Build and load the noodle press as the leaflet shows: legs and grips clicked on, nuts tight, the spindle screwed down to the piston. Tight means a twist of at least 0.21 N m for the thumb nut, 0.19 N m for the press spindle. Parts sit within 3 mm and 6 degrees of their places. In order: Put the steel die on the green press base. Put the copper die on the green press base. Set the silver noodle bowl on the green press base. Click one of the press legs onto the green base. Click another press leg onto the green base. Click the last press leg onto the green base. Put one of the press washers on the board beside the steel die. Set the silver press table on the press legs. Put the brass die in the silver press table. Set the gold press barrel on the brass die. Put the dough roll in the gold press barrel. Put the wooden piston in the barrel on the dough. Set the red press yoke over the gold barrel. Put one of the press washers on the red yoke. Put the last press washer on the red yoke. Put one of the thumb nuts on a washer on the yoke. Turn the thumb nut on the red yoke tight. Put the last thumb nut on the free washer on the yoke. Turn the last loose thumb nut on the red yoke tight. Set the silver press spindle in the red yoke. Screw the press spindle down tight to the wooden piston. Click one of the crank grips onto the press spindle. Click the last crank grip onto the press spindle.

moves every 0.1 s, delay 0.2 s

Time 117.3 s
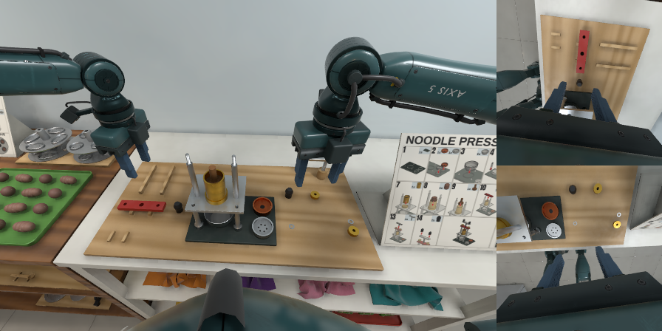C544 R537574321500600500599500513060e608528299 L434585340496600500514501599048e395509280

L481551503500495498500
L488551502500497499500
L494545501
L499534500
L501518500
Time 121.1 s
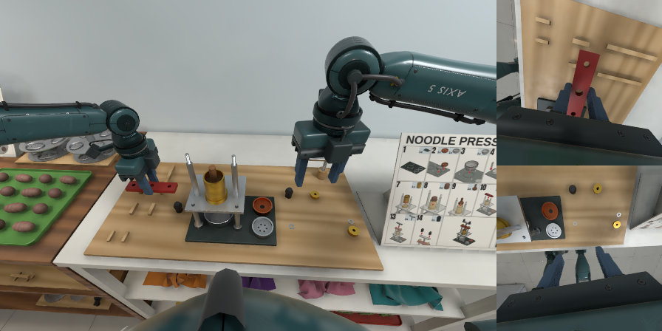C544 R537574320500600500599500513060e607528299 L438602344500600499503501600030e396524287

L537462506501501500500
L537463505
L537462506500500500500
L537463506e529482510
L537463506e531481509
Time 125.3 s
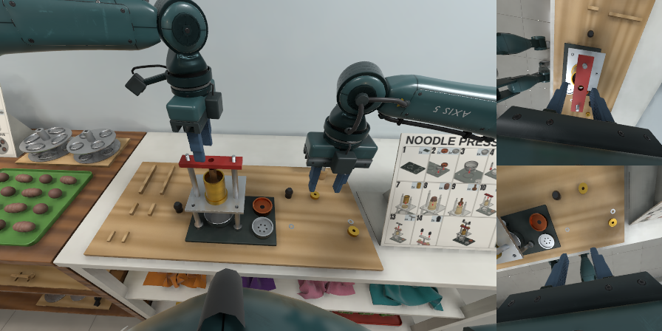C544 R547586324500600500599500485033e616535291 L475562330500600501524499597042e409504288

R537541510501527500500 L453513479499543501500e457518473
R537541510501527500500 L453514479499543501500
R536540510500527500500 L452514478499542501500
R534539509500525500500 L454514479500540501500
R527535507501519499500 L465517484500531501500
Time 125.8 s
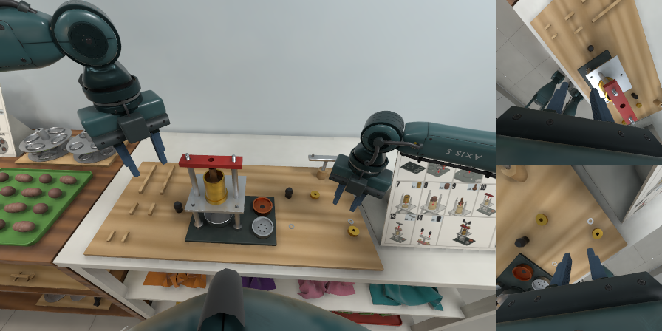C544 R567608329499600500579501439030e624542281 L449566319500600501586499551042e386514273

R517528504501512499500 L479518491499520500500
R508516502500506500500 L491512496499510500500
L497505499
hold
L500500500
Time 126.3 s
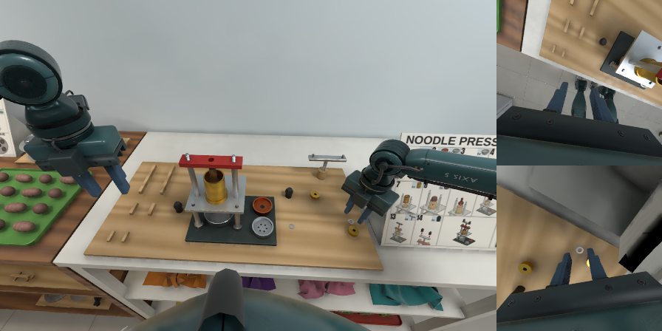C544 R578622332500600500561500420030e625545278 L436574312501600500599499512042e378520264

hold
hold
R499509500
R499516499501500499500
R499515499
R500509499500500500500
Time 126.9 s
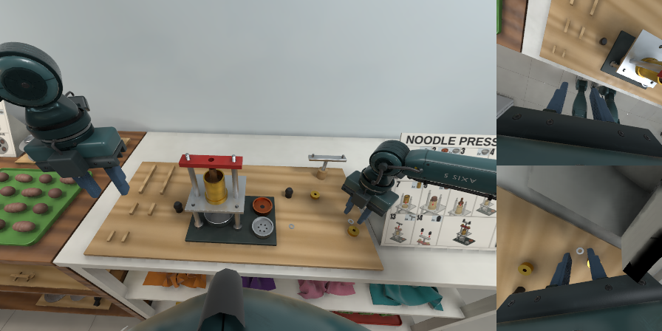C544 R577625332500600501561500421030e625546279 L436574312501600500599499513042e378520264

R500504500
R500502500
hold
R500501500500500500482
hold
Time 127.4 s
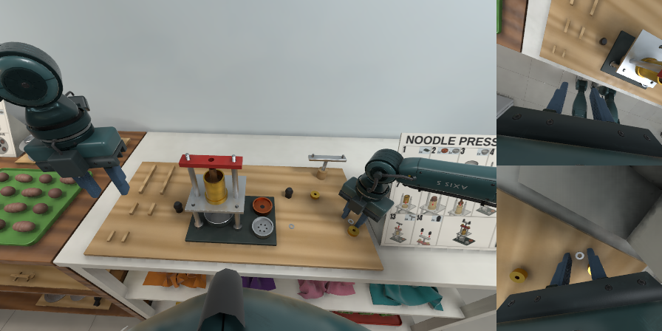C544 R577628332500600501561501420030e624547280 L436574312501600500599499513042e378520264

hold
hold
hold
hold
R500497499500500500497
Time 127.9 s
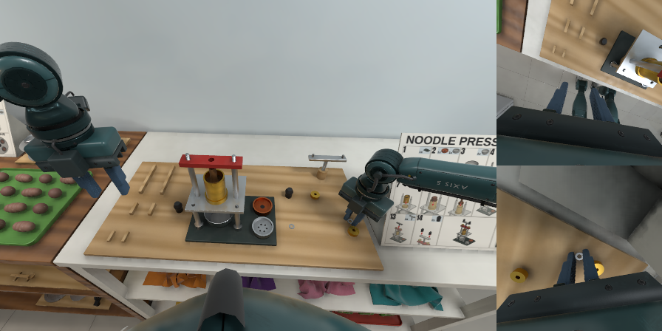C544 R577628332500600501561501420015e624547280 L436574312501600500599499513042e378520264

R500491499
R500485501
R500485501
R500489501
hold
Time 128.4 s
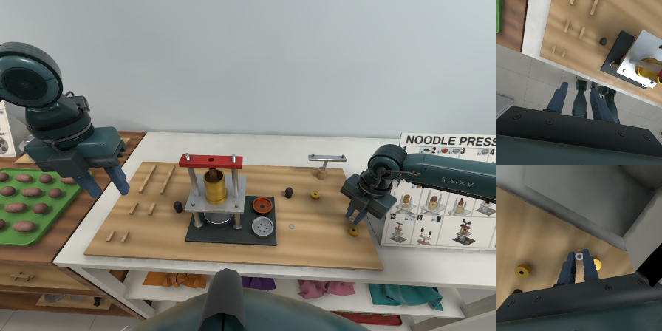C544 R577623332500600501561501420015e625545278 L436574312501600500599499513042e378520264

R500499500
hold
hold
R497483500500499500500
R493465500500497500500e501488500
R482457501500494500500e497486507
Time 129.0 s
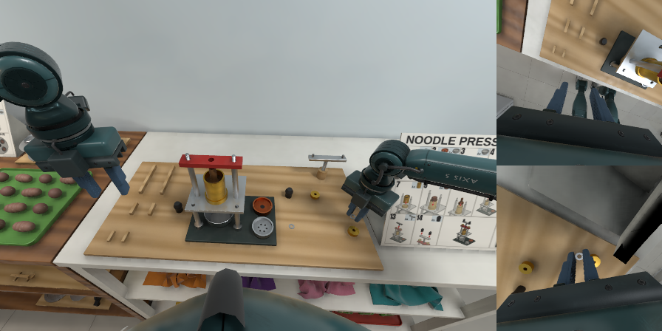C544 R577619331500600501561501421015e626544278 L436574312501600500599499513042e378520264

R471460501500491500500e491488516
R462465501499489500500 Le501498500
R457469501499487500500
R455472501500486500500
R455473501500486500500
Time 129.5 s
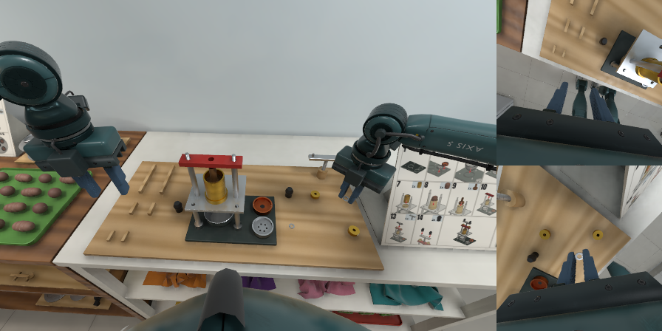C544 R561599332500600501574501432015e620538287 L436574312501600500599499513042e378520264

R455472502500486500500
R454472502500486500500
R454472501500487500500
R455472501500487500500
R455472501500486501500
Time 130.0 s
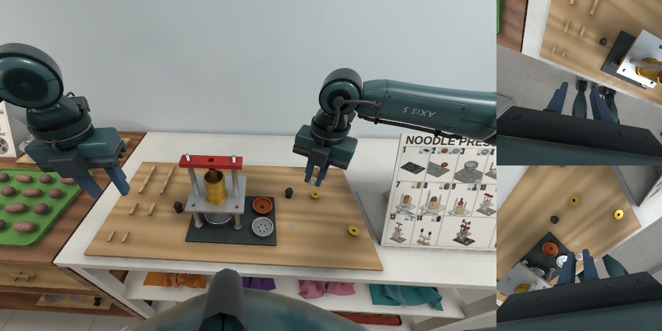C544 R536584332500600501589500454015e604533302 L436574312500600500599500513042e379520264

R455473501500486500500
R455472501500486500500
R454472501500486500500
R455473501500486501500
R457474501500487501500
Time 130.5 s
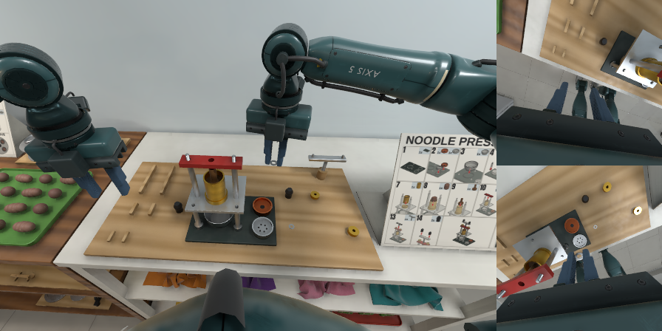C544 R512569333500600501598500478015e582525312 L436574312500600500599500513042e379520264

R464480501500489500500
R473487500500492500500
R486494500
hold
hold
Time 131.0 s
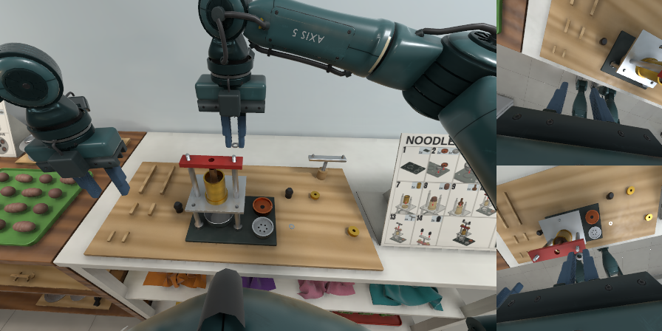C544 R495559333500600500600500495015e567520314 L436574312501600500599499513042e379520264

hold
R500510500
R500519499
R500520499
R500515500
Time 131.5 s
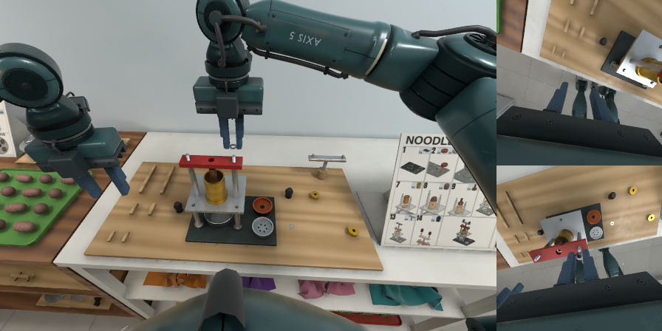C544 R495563333500600501600500495015e566522315 L436574312501600500599499513042e379520264

R500508500
hold
hold
R500505500
R500509500
R500507500
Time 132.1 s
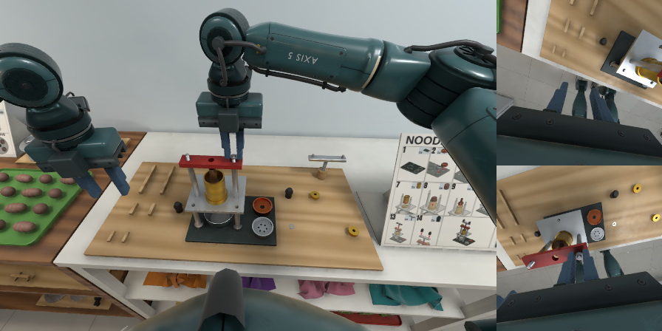C544 R495567333500600501600500495015e567525315 L436574312501600500599499513042e378520264

hold
hold
R500500500500499500511
hold
R500500500500500500500
